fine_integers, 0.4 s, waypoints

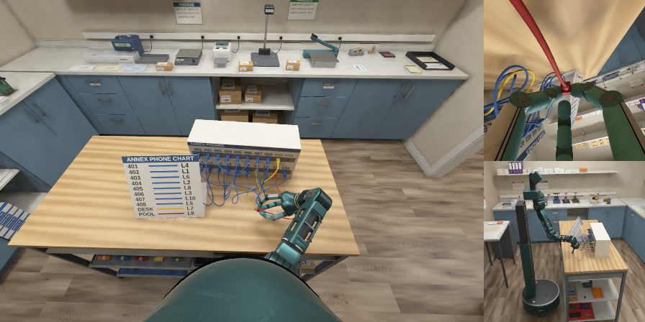R 460 -88 85, 6 85 -53, -58 46 67, 13, tips 0 -10 153, 14 8 154, -15 8 153. Base. Head 0 50. Camera 107 0 810, 64 0 -77, 0 -100 0
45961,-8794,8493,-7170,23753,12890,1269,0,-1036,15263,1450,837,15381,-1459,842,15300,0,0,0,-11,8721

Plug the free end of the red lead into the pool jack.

49654,-11696,13374,-1320,22270,15371,0,0,317,14548,-230,-167,14449,-1446,851,15293,10,0,5,-11,8721
